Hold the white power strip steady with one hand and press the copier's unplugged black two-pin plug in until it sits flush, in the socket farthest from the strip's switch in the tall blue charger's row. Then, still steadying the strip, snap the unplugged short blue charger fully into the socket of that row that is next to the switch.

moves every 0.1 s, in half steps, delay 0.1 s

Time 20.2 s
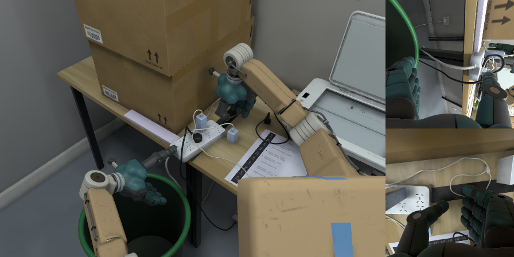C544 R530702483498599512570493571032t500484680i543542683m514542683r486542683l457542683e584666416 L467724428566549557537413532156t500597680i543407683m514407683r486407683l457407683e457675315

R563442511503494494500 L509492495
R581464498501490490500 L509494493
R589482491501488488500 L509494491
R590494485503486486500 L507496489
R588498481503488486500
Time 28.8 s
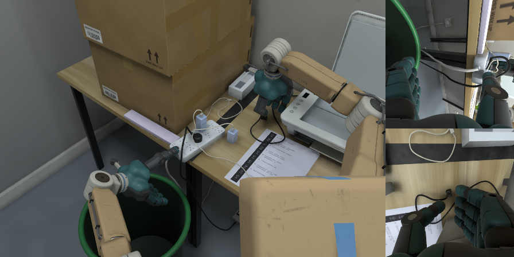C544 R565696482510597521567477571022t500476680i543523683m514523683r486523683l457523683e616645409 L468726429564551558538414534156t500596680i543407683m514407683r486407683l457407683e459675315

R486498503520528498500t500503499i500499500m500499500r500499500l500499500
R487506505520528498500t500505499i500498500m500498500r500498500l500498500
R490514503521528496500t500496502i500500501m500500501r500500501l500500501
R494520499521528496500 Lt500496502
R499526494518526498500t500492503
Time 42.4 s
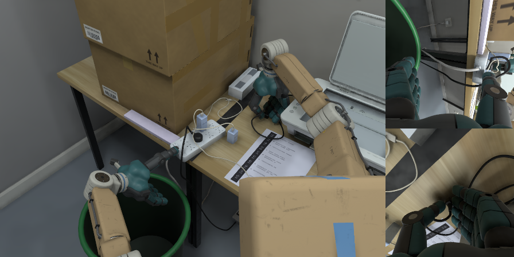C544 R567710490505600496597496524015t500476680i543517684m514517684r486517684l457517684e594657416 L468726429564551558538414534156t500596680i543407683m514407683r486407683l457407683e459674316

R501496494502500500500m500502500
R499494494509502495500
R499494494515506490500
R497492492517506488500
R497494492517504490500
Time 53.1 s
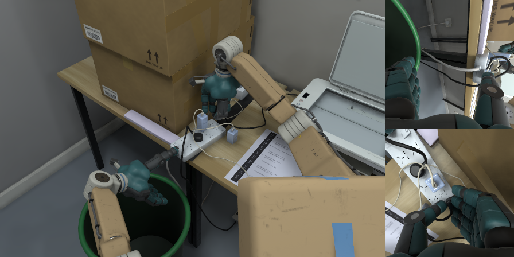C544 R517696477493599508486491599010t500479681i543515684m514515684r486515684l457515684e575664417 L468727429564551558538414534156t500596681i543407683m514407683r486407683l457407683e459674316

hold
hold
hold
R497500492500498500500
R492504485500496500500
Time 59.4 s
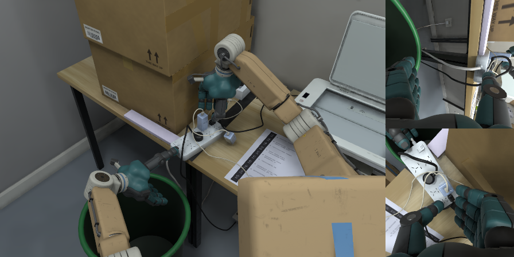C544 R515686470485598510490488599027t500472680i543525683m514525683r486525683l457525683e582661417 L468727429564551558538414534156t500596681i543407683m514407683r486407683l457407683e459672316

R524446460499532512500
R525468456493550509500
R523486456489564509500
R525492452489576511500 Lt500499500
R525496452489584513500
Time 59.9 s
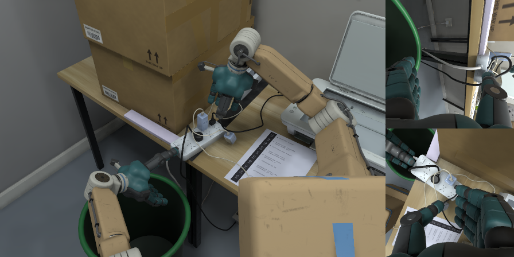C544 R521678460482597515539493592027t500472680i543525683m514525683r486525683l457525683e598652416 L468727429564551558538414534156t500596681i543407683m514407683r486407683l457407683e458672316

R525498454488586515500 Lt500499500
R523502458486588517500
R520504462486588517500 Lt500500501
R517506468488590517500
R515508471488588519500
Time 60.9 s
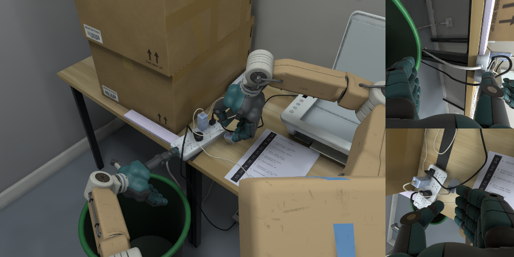C544 R529684445483596521585526454027t500472680i543525683m514525683r486525683l457525683e619631407 L468727429564551558538414534156t500596681i543407683m514407683r486407683l457407683e458672316

R507504495491556513500
R505502494491542509500 L505494490t500501499
R505500494493530507500
R502498496498516504500
R504496496
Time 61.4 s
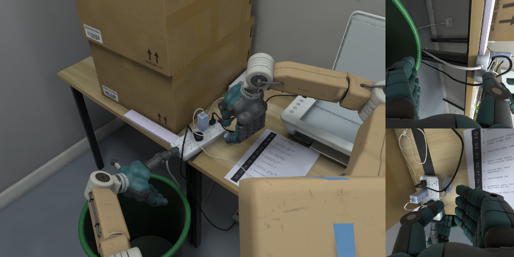C544 R529685445483596521561527425027t500472680i543525683m514525683r486525683l457525683e619632407 L468727429564551558538414534156t500596680i543407683m514407683r486407683l457407683e459672316

R504496496500500500500
hold
hold
Lt500500501
Rt500483500i500494501m500494501r500494501l500494501
Rt500475503
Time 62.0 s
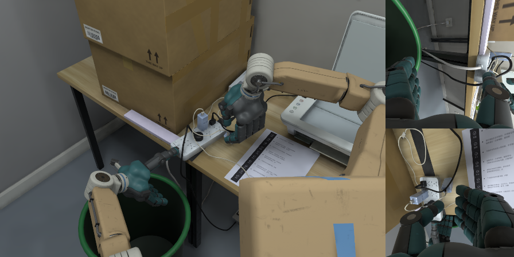C544 R529685445483596521561527425027t500472680i543525683m514525683r486525683l457525683e619633407 L468727429564552558538414534156t500597680i543407683m514407683r486407683l457407683e459672316

Rt500475503i500494501m500494501r500494501l500494501
Rt500474502i500492500m500492500r500492500l500492500
Rt500474499
Rt500474498
Rt500479497
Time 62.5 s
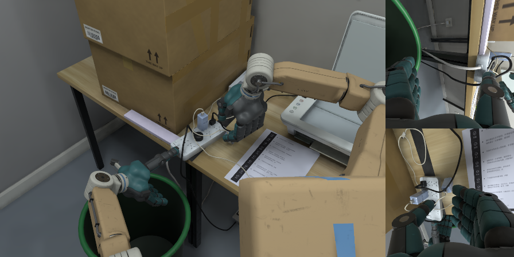C544 R529685445483596521561527425049t500440683i543514684m514514684r486514684l457514684e619633407 L468727429564551558538414534156t500597680i543407683m514407683r486407683l457407683e458672316

hold
hold
Lt500499500
hold
hold
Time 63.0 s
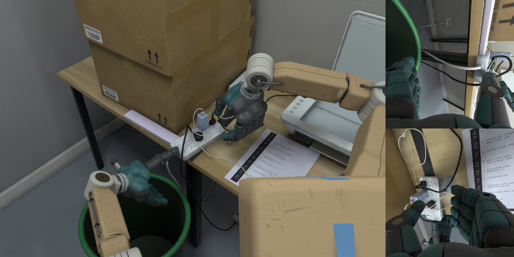C544 R529685445483596521561527425064t500424680i543513684m514513684r486513684l457513684e619632407 L468727429564551558538414534156t500597681i543407683m514407683r486407683l457407683e458672316

R498516496502504500500
R493536493502508500500
R491554493500510502500
R490560495500510500500
R496560496
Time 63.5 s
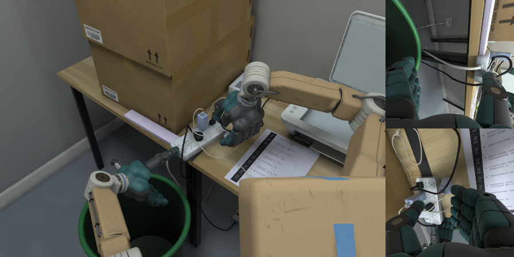C544 R527693444483596522557528423065t500423680i543513684m514513684r486513684l457513684e617645408 L468727429564551558538414534156t500596680i543407683m514407683r486407683l457407683e459672316

R500552498
R514536505502494500500
R523522510502486502500
R527510515502484502500
R527502515502484500500
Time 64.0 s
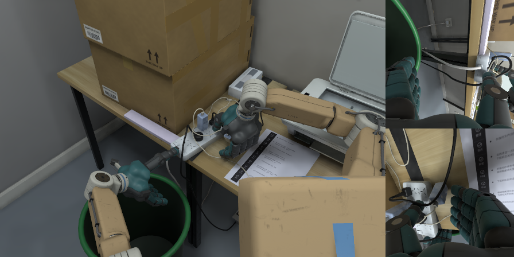C544 R529707446482596522560528425065t500423680i543513684m514513684r486513684l457513684e620652405 L468727429564551558538414534156t500596680i543407683m514407683r486407683l457407683e459672316

R525498515502484500500
R523496514500486500500
R523496512500486502500
R523496512502486502500
R525496513502488500500
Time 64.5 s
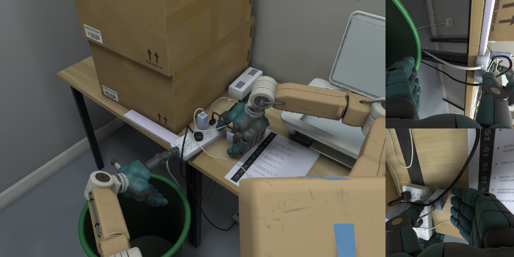C544 R534708450479596520569529434065t500422680i543513684m514513684r486513684l457513684e624641404 L468727429564551558538414534156t500596680i543407683m514407683r486407683l457407683e458672317

R523494510500488500500
R515494506
hold
hold
hold
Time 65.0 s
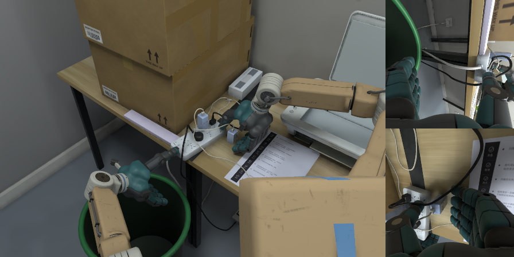C544 R538708453478596518574529440065t500422680i543513684m514513684r486513684l457513684e626633403 L468727429564552558538414534156t500596680i543407683m514407683r486407683l457407683e458672317

R507496495
R507500495
R507498495
hold
hold
Rt500520502i500486494m500486494r500486494l500486494
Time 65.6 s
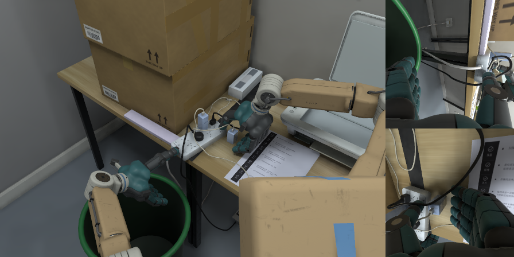C544 R538708453478596518574529440066t500422680i543513684m514513684r486513684l457513684e626632402 L468727429563552558539414534156t500596680i543407683m514407683r486407683l457407683e459672317

Rt500526503
Rt500526502i500486494m500486494r500486494l500486494
Rt500523500i500490494m500490494r500490494l500490494
Rt500518498i500490494m500490494r500490494l500490494
Rt500520497i500489493m500489493r500489493l500489493
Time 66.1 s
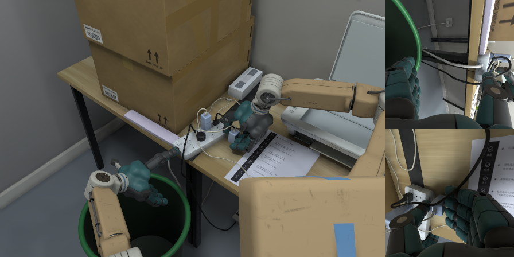C544 R538708453478596518574529440030t500443682i543498678m514498678r486498678l457498678e626632402 L468727429563552557539414534156t500596680i543407683m514407683r486407683l457407683e459672317

Rt500525497i500488492m500488492r500488492l500488492
Rt500525497i500488492m500488492r500488492l500488492
Ri500488492m500488492r500488492l500488492
Ri500488492m500488492r500488492l500488492
hold
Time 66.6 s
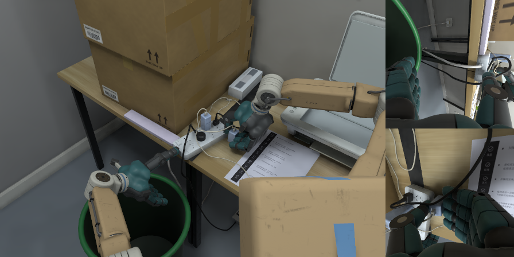C544 R538708453477596518574529440023t500445681i543494675m514494675r486494675l457494675e626632402 L468727429563552557539414534156t500596680i543407683m514407683r486407683l457407683e459672317

hold
hold
R504496496 L505486490
R502498498 L505482490
R498498498 L505482490
R494498499 L503486490
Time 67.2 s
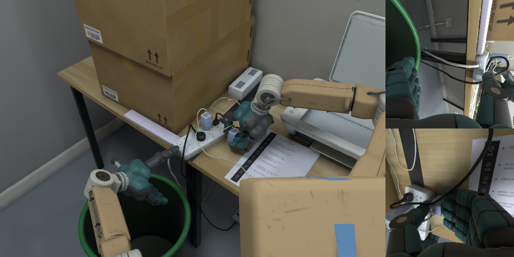C544 R537708453477596518574529440023t500445681i543494674m514494674r486494674l457494674e626633402 L468726429563552557539415535156t500596680i543407683m514407683r486407683l457407683e459673316

R490498499500500500500
R488498499
R488496499
R490496499
hold
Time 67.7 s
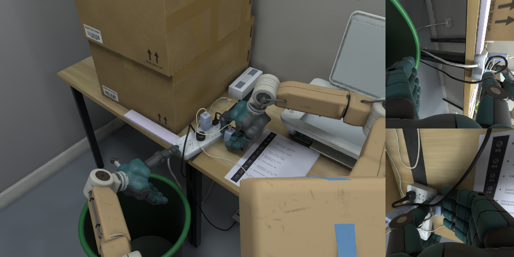C544 R534708454477596519574530440023t500445681i543494674m514494674r486494674l457494674e623645404 L468725429563552558539414535156t500596680i543407683m514407683r486407683l457407683e459674315

R500496496
hold
hold
hold
R502492500491500489500
R500486502482500478500
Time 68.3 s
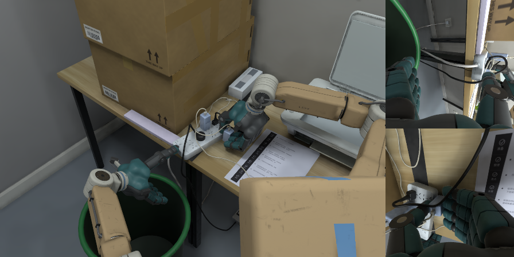C544 R533708454478596518574529439023t500445681i543494674m514494674r486494674l457494674e623645404 L468725429563552558539414534156t500596680i543407683m514407683r486407683l457407683e459674315

R496488502478500476500 L503494492
R494492499478500476500
R492500495486500482500
R489506491 L505494492
R487510487
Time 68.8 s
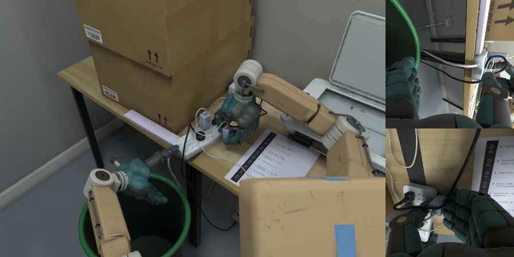C544 R532705454494600505577508436023t500445681i543494674m514494674r486494674l457494674e604664410 L468725429563552558539414534156t500596680i543407683m514407683r486407683l457407683e459674316

R489510489
R493510491494498495500
hold
hold
hold
R499502492498504502500
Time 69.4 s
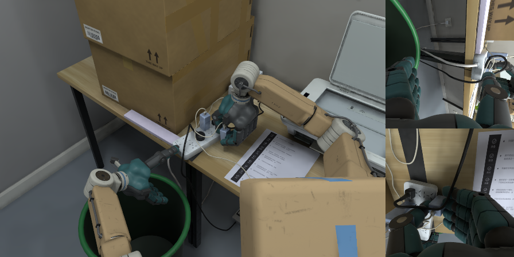C544 R530705453494600505576508436023t500445681i543494674m514494674r486494674l457494674e602666411 L469725429563552558539414534156t500596680i543407683m514407683r486407683l457407683e459674316

R495494487501512506500
R484494476505516509500
R469494467505516507500 L503492490
R464496464506516505500
R461496468504514504500
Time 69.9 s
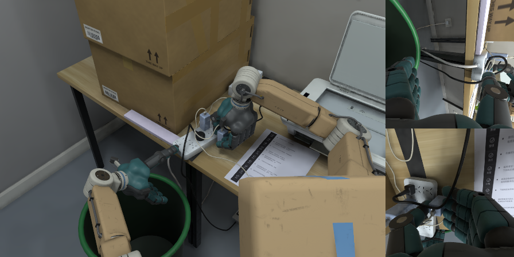C544 R525705448488599511567516428023t500445681i543494674m514494674r486494674l457494674e603667409 L468725429563552557539414534156t500596680i543407683m514407683r486407683l457407683e459674316

R469498473502508502500
R478496480500502500500
R486496484
R489496487
R489496489500500500500
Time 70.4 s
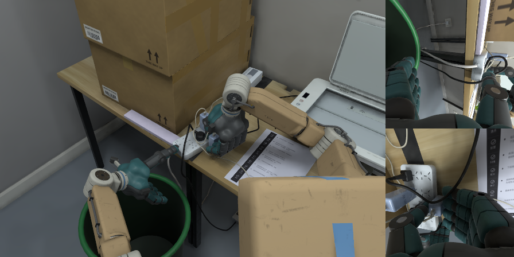C544 R518705443488598513563518424023t500445681i543494674m514494674r486494674l457494674e597674409 L468725429563552557539414534156t500596680i543407683m514407683r486407683l457407683e459674316

R489496489
R493496491 L505494490
hold
hold
R500494498 L503492490
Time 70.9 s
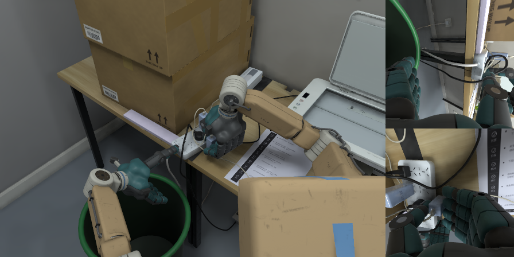C544 R516705441488598513562517424023t500445681i543494674m514494674r486494674l457494674e595676409 L468725429563552558539414534156t500596680i543407683m514407683r486407683l457407683e459674316

Re492508503 Le498510500
Re493508509 L503492490e500532496
R500494498e493510513 Le500540498
Re493510513 Le498536502
R500494498e493510513 Le498534504
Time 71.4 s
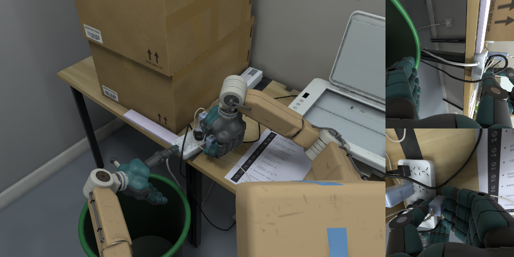C544 R516705441488598513563517424023t500445681i543494674m514494674r486494674l457494674e595676412 L468725429563552558539415535156t500596680i543407683m514407683r486407683l457407683e460685314

R500496498e493512511 L503496494e495526506
Re493512507 L502496496e495514508
hold
hold
hold
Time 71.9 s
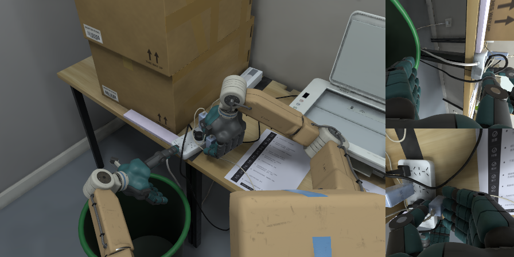C544 R516705441488598513562518424023t500445681i543494674m514494674r486494674l457494674e596676414 L468725429563552558539415535156t500596680i543407683m514407683r486407683l457407683e460692314

hold
R500494496
R503480494502502504500 L502496498
R501464490503502508500 L504496500500502500500
R497446486505502511500 L506496501500504500500
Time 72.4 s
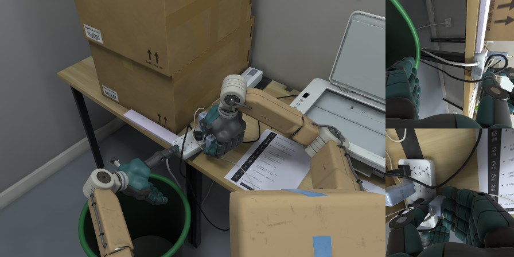C544 R516704441487598513562519424023t500445681i543494674m514494674r486494674l457494674e597675414 L468725429563552558538414535156t500596680i543407683m514407683r486407683l457407683e459691314

R486436480505500513500 L504496500500506500500
R465434474505500513500 L504496500500506500500
R444438474505500511500 L504496498500504500500
R428448492501500512500
R426462518499500512500 L503500492
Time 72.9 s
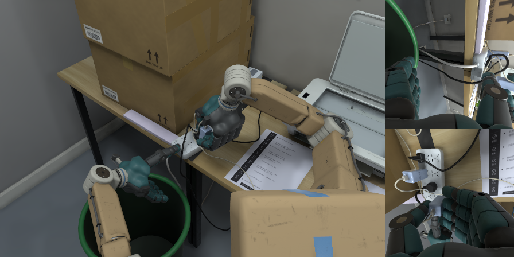C544 R508689436476596518559529424023t500445681i543494674m514494674r486494674l457494674e594668417 L469725431566551554540414533156t500596680i543407683m514407683r486407683l457407683e457682318

R436478535499500510500 L505500492
R451490541501500508500 L505500492
R466500537 L503500490t500501500
R477506530 L501500488
R486512517 L501502488t500499500
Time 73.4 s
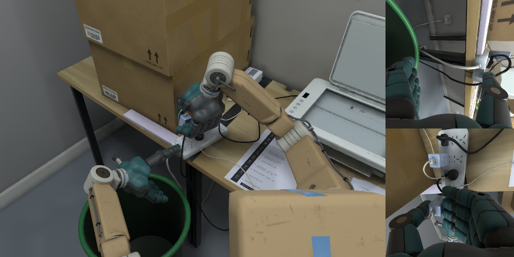C544 R492684445469594516557532424023t500445681i543494674m514494674r486494674l457494674e574674418 L469726431566551554540414533156t500597680i543407683m514407683r486407683l457407683e457682318

R495516508 L501500488t500498501
R502518502502500498500 Lt500497501
R502518498
R502512498502502498500 Lt500497501
Lt500497501
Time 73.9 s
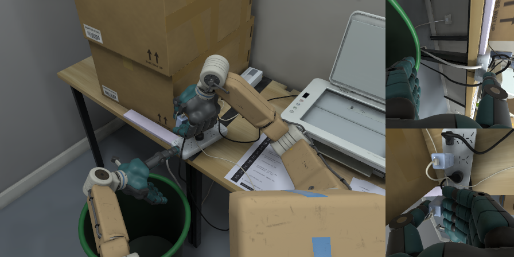C544 R490689448470594517557532424023t500445681i543494674m514494674r486494674l457494674e571678417 L468727431566551555540414533156t500597680i543407683m514407683r486407683l457407683e457682318

hold
L505496490
Lt500498502
hold
hold
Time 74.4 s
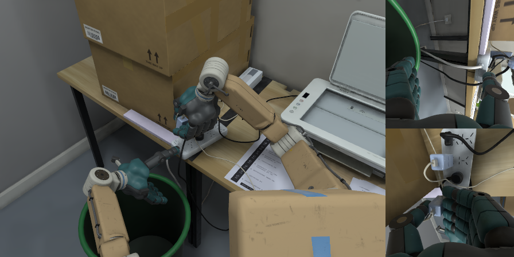C544 R490690448470594518557532424023t500445681i543494674m514494674r486494674l457494674e571679417 L468728431566551555540414533156t500597680i543407683m514407683r486407683l457407683e457682318

hold
hold
hold
hold
hold
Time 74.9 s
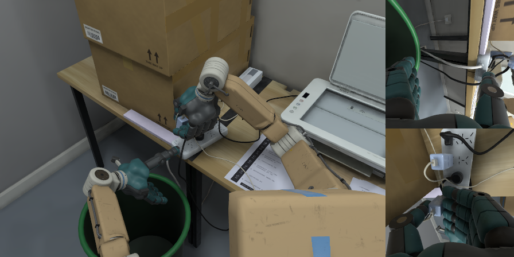C544 R490690448471594518557532424023t500445681i543494674m514494674r486494674l457494674e571679417 L468728431566551555540414533156t500596681i543407683m514407683r486407683l457407683e457682318

hold
Lt500498500
hold
hold
hold
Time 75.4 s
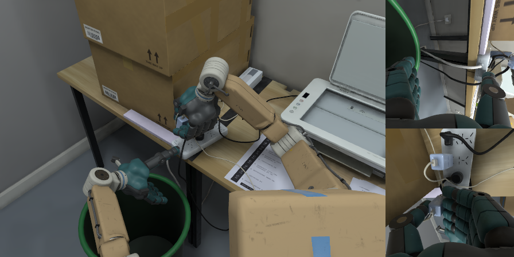C544 R490689448471594518557532424023t500445681i543494674m514494674r486494674l457494674e571679417 L468728431566551555539414533156t500596681i543407683m514407683r486407683l457407683e457682318

R495500487 L507490491t500499500
R490504481500500502500 L509484491500502502500
R492510481 L513484491
R497514486498500500500 L515484492t500501500
R504516496500500496500 L513490491500502500500
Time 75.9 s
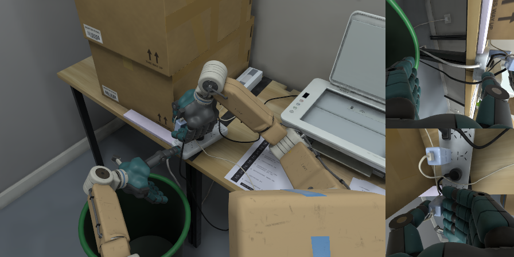C544 R489692445470594517556532424023t500445681i543494674m514494674r486494674l457494674e570682416 L470726431566552554540414532156t500595681i543407683m514407683r486407683l457407683e458684317

R509516507501500494500 Lt500501500
R515514514501500494500 L505496492t500501500
R518512516500500496500 L505502492
R517506514500500496500 L505502492
R513502509 L503502490
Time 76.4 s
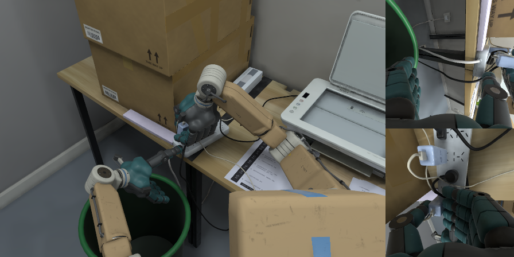C544 R491696448474595518558530424023t500445681i543494674m514494674r486494674l457494674e571683415 L471726431567552553541414532156t500596680i543407683m514407683r486407683l457407683e458683318

R508498505
hold
hold
hold
hold
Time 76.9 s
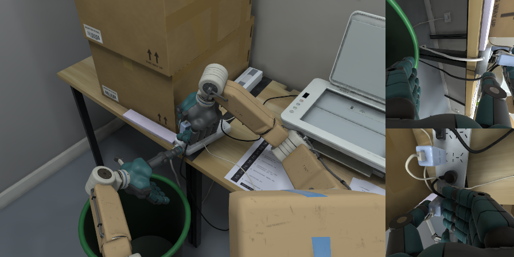C544 R493696449475595518558529424023t500445681i543494674m514494674r486494674l457494674e572682415 L471727431567552553541414532156t500596680i543407683m514407683r486407683l457407683e458683318

hold
R496488496502502502500 L503490492
R491478493502502504500 L503488492
R491462493499500506500 L503486490
R495452491499500508500 L503486490
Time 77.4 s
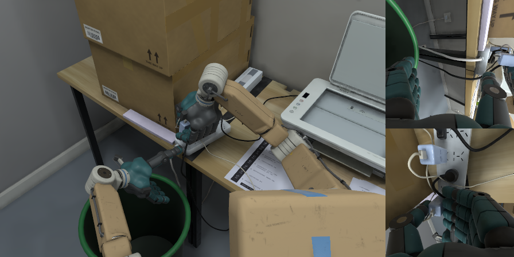C544 R492694449473595518557531424023t500445681i543494674m514494674r486494674l457494674e571680416 L471726431567552553541414532156t500596680i543407683m514407683r486407683l457407683e458683318

R505450486499504508500 L505486490
R518458478497508506500 L505486490
R534474461496518502500 L505488490
R548490447494528499500 L505488492
R560508448494532495500 L503490492
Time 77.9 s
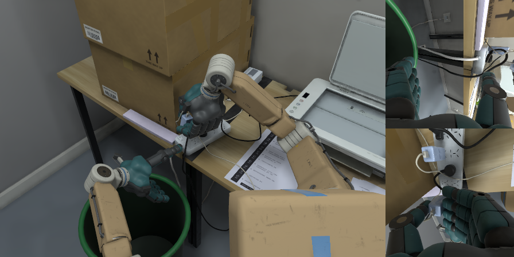C544 R495685444471594519550532419023t500445681i543494674m514494674r486494674l457494674e577674418 L471724431567552553541414532156t500596680i543407683m514407683r486407683l457407683e458684318

R568526461495530491500
R569542477495528487500
R565554493497528486500
R550562503497526488500
R533560510497522492500
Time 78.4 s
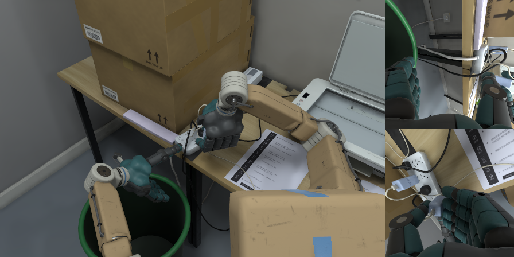C544 R512694436484596523527527408023t500445681i543494674m514494674r486494674l457494674e594672416 L471724431567552553541414532156t500596680i543407683m514407683r486407683l457407683e458683318

R515550510498516496500
R505534509500508498500
R502520504
R500512500
R500504498
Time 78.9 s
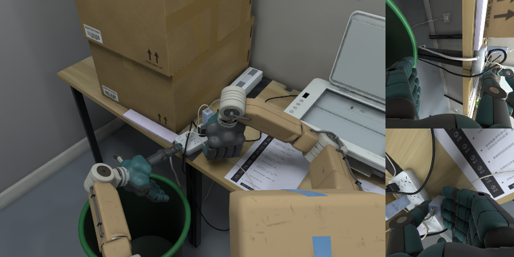C544 R516707439490597523517524404023t500445681i543494674m514494674r486494674l457494674e595681412 L471724431567552553541414532156t500596680i543407683m514407683r486407683l457407683e458683318

hold
hold
hold
hold
L505492490
L505490488
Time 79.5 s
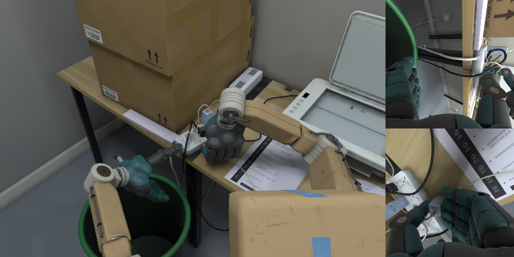C544 R516708439490597523517524404023t500445681i543494674m514494674r486494674l457494674e595682412 L471724430567552553541414532156t500596680i543407683m514407683r486407683l457407683e458683318

hold
hold
hold
R502498498
R502500498
hold
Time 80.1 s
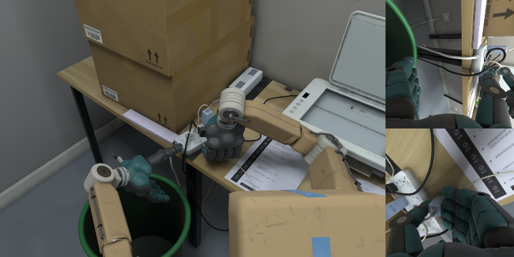C544 R516708439490597523517525405023t500445681i543494674m514494674r486494674l457494674e595682411 L471723430567552553541414532156t500596680i543407683m514407683r486407683l457407683e458685317

hold
Rt500496501i500508505m500508505r500508505l500508505
Rt500498504i500513507m500513507r500513507l500513507
Rt500505505i500513507m500513507r500513507l500513507
Rt500507504i500514506m500514506r500514506l500514506
Rt500508505i500506504m500506504r500506504l500506504
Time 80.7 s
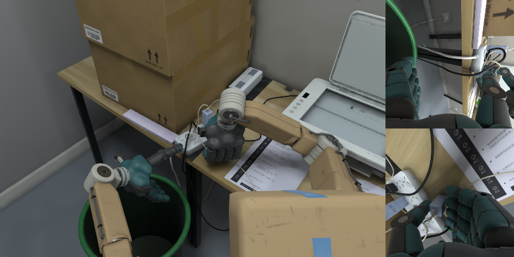C544 R516708439490597524517525405035t500445684i543505680m514505680r486505680l457505680e595682411 L471723430567552553541414532156t500596680i543407683m514407683r486407683l457407683e458685317

Rt500502503i500502502m500502502r500502502l500502502
Rt500494502i500499502m500499502r500499502l500499502
Rt500483500i500500502m500500502r500500502l500500502
Rt500479499
Rt500473496
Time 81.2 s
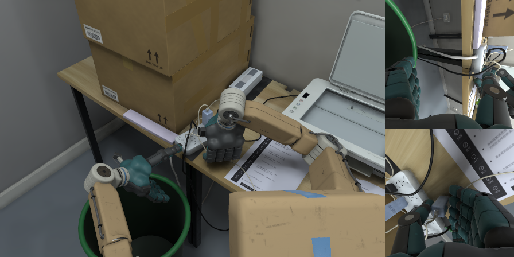C544 R516709439491597523517525404042t500442688i543509685m514509685r486509685l457509685e595682411 L471723430567552553541414532156t500596680i543407683m514407683r486407683l457407683e458685317

Rt500473494m500501500
Rt500474493
Rt500474491
Rt500484495i500501499m500501499r500501499l500501499
R502492496498500500500
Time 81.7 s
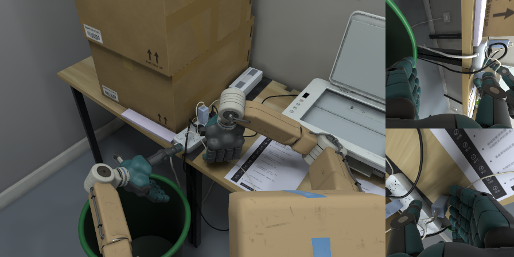C544 R516709439490597523517524404075t500409681i543510685m514510685r486510685l457510685e595682411 L471723430567552553541414532156t500596680i543407683m514407683r486407683l457407683e458685317

R503482494492500499500t500498500i500501499m500501499r500501499l500501499
R501474494488500501500t500501501i500501499m500501499r500501499l500501499
R501470492486500501500
R501476492488500501500
R501486494
